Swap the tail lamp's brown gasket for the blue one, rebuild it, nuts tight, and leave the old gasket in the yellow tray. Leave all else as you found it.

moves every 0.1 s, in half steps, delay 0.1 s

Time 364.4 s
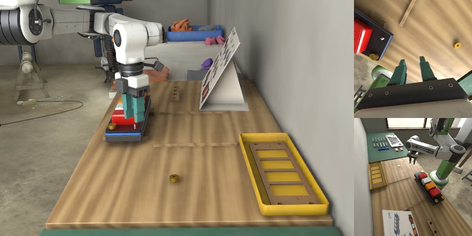C521 R472606517500600500576500435036e435546591

R568506413500448500500
R567510415500448500500
R565524417500450498500
R562540422500450498500
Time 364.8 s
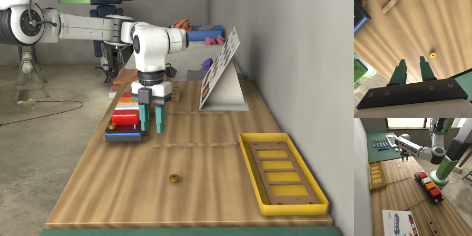C521 R486608499499600500595501468036e458552576

R553560430500450500500
R544576443500450500500
R529576464500450498500e516550461
R514566483500452498500e499544479
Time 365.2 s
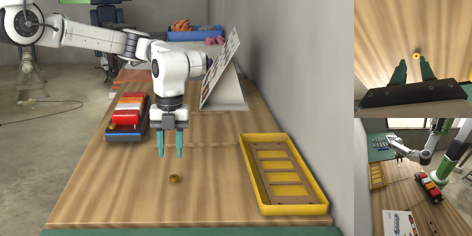C521 R496623487499600501600501504036e467563564

R505540495499468498500e494528492
R502516499
hold
R500500500500500500500
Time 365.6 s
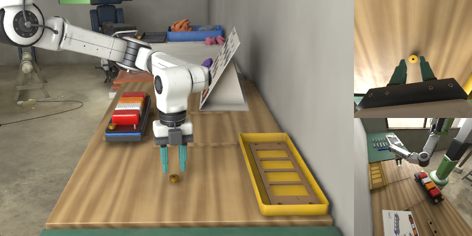C521 R496628486500600500598500518036e466567563

hold
R498506500
R498520501
R500530502
R500530500
